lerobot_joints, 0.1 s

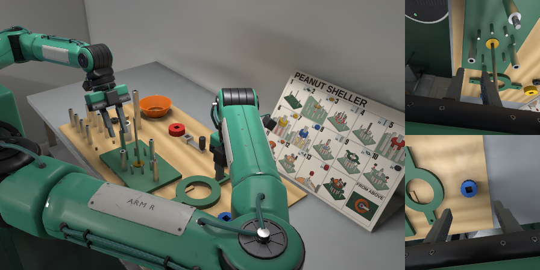R joints 88 73 -85 118 -89 93 -125, 483 -382 150, 0 0 -100, -17 -98 0, 70. L joints 83 33 -82 119 94 -72 163, 449 -5 151, -9 -43 -90, 98 -21 0, 28. Torso joints 629. Camera -71 -777 723, 63 55 -54, 66 -75 1
{"right_j1.pos": 88.4, "right_j2.pos": 73.3, "right_j3.pos": -84.8, "right_j4.pos": 118.2, "right_j5.pos": -88.6, "right_j6.pos": 93.3, "right_j7.pos": -125.0, "right_grip.pos": 64, "left_j1.pos": 82.8, "left_j2.pos": 33.0, "left_j3.pos": -81.9, "left_j4.pos": 119.0, "left_j5.pos": 93.9, "left_j6.pos": -71.5, "left_j7.pos": 162.7, "left_grip.pos": 25, "t1.pos": 629.4}

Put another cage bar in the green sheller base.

{"right_j1.pos": 88.4, "right_j2.pos": 73.3, "right_j3.pos": -84.8, "right_j4.pos": 118.2, "right_j5.pos": -88.6, "right_j6.pos": 93.4, "right_j7.pos": -125.0, "right_grip.pos": 64, "left_j1.pos": 82.3, "left_j2.pos": 36.5, "left_j3.pos": -80.3, "left_j4.pos": 116.8, "left_j5.pos": 99.0, "left_j6.pos": -74.4, "left_j7.pos": 150.7, "left_grip.pos": 27, "t1.pos": 629.4}
